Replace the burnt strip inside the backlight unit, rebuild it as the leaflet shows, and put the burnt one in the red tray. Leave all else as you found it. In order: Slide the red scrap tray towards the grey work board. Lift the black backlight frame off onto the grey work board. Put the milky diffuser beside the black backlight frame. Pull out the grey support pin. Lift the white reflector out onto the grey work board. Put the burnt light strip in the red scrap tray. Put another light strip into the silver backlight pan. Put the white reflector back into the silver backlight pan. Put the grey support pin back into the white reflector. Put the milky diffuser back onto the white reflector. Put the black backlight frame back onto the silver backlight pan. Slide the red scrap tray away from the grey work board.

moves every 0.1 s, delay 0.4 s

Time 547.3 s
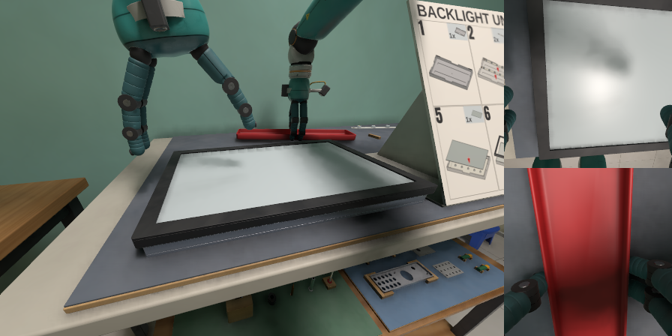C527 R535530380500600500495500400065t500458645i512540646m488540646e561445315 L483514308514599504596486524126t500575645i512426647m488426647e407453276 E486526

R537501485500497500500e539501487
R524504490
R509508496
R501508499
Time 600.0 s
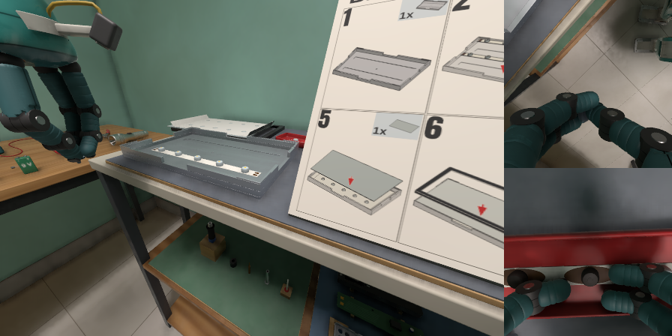C527 R555535349500600500577500436026t500478630i512524631m488519630e600439303 L448517299500600500525500403000t500507645i512501644m488487646e386453258 E486526

R500482500
R503467500
R517472498
R533485496
R544495495500499500500
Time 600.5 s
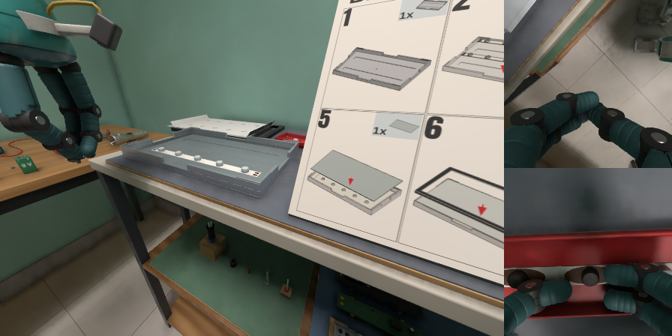C527 R555535349500600500577500436024t500479630i512520631m488520630e600439303 L448517299500600500525500403000t500507645i512501644m488487646e386453258 E486526

R549499495501499499500
R551501495
R550501495
R551501495501500499500
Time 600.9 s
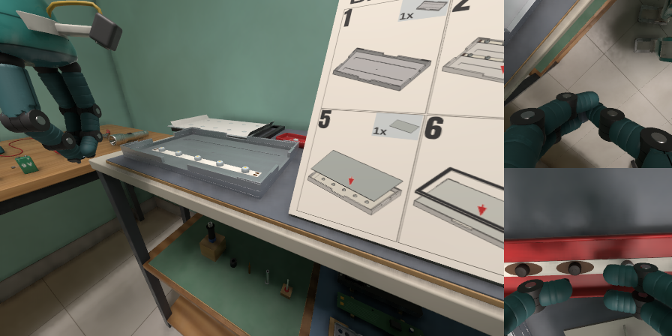C527 R562524349500600500577500436024t500479630i512520631m488520630e607436297 L448517299500600500525500403000t500507645i512501644m488487646e386453258 E486526

R551500494
R551500494501499499500
R550500495
R550501495 Lm500515494
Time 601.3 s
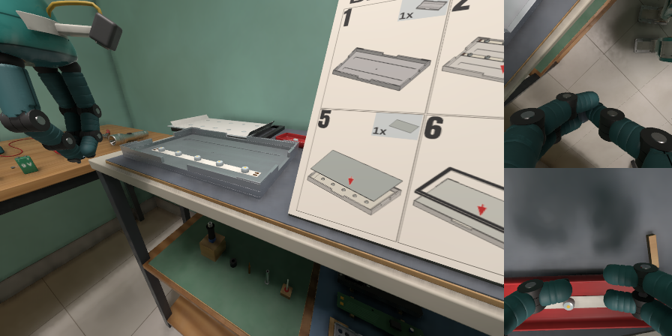C527 R584524346501600501578501437024t500479630i512520631m488520630e620439286 L448517299500600500525500403000t500507645i512501644m488487646e386453258 E486526

R550501495501500499500
R551500495
R550500495501499499500
R550501495
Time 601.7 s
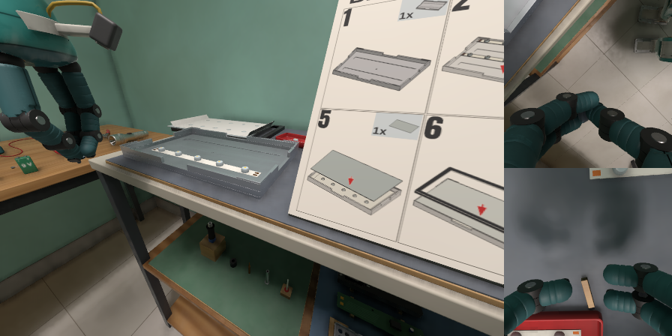C527 R607524344501600503578501438024t500479630i512520631m488520630e628442275 L448517299500600500525500403000t500507645i512501644m488487646e386453258 E486526

R549502495501500499500
R543508496
R533513496
R518510498500499499500
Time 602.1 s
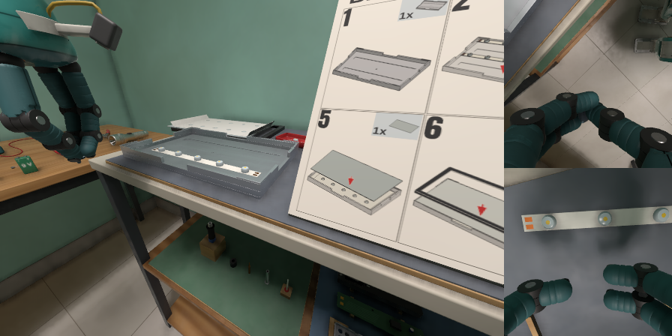C527 R630524342502600504579501438024t500479630i512520631m488520630e633444268 L448517299500600500525500403000t500507645i512501644m488487646e386453258 E486526

R507504500
R501500501501500499500
hold
hold
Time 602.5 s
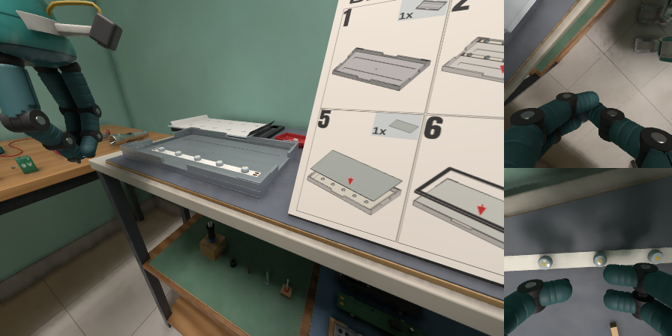C527 R648527340503600505579501438024t500479630i512520631m488520630e633445268 L448517299500600500525500403000t500507645i512501644m488487646e386453258 E486526

R499500500
R499502500
R501513499
R502524499
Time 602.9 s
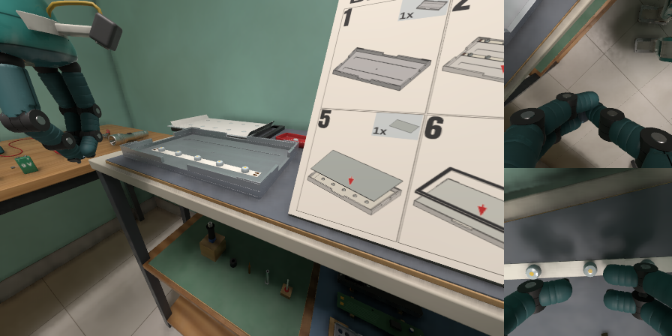C527 R650528340504600506579500439024t500479630i512520631m488520630e633445268 L448517299500600500525500403000t500507645i512501644m488487646e386453258 E486526

R502522500
R500513500
hold
R500502499
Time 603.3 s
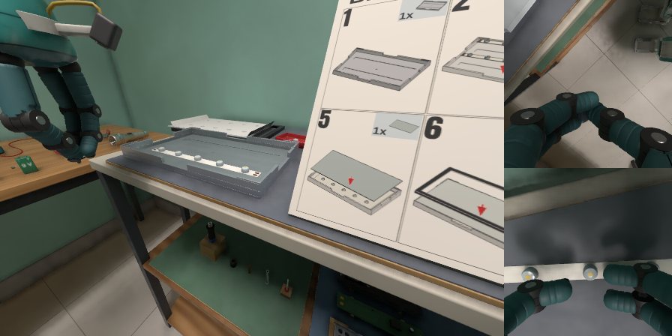C527 R650532340504600506579500439024t500479630i512520631m488520630e633445269 L448517299500600500525500403000t500507645i512501644m488487646e386453258 E486526

hold
hold
hold
R500501500t500503500i500496500m500497501
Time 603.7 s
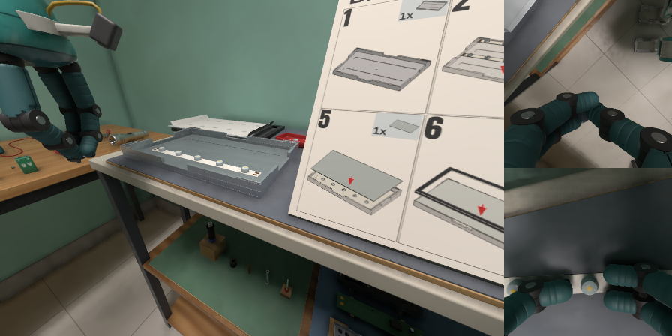C527 R651537340504600506579501439024t500479629i512520631m488520630e632446271 L448517299500600500525500403000t500507645i512501644m488487646e386453258 E486526

Rt500504500i500495500m500496501
Ri500495500
Rt500503500i500495500m500495500
Rt500503500i500495500m500495500
Ri500495500
Rt500503501i500495500m500496501
Rt500503501i500495500m500496501
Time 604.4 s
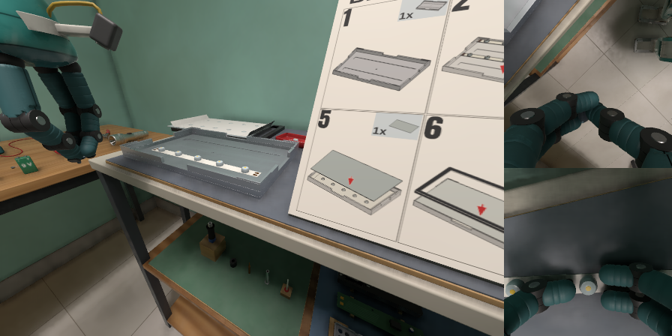C527 R651537340504600506579500439017t500482629i512516631m488517630e632446271 L448517299500600500525500403000t500507645i512501644m488487646e386453258 E486526

Rt500504501i500495500m500496501
Rt500504500i500500499m500495500
Rt500499500i500500499m500495500
Rm500497500
